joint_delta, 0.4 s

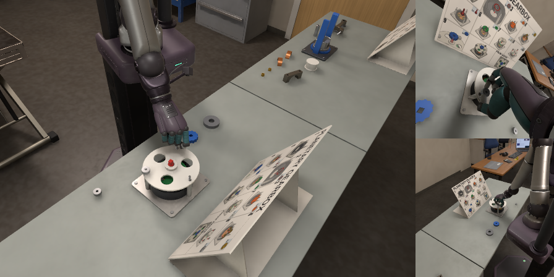R joints 37 26 19 138 -16 -18 -6, 414 -66 884, 0 0 -100, 100 0 0, 9, tips 18 30 107, 18 63 108, 6 45 63, -10 43 56, -22 42 51. Torso joints 692. Base. Camera 941 -363 1518, -56 43 -71, 56 83 7

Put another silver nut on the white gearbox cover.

R487518486500509481489491t500505497i501492497m500500500r500500500l500500500
